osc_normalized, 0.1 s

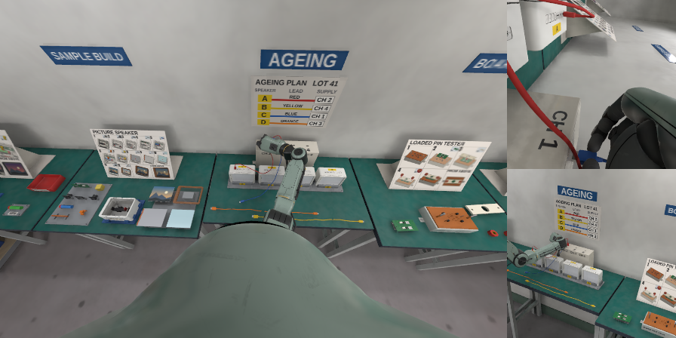R 796 -87 974, 88 4 -47, 6 98 21, 3, tips 22 40 129, 26 69 131, 8 54 76, -14 52 68. Base. Camera 101 -1 1676, 58 -1 -81, -2 -100 0

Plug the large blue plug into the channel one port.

[0.000, 0.000, 0.000, 0.000, 0.000, 0.000, 1.00, 0.000, 0.000, 0.000, 0.000, 0.000, 0.000, 0.000, 0.000, 0.000, 0.000, 0.000, 0.000, 0.000, 0.000, 0.000]
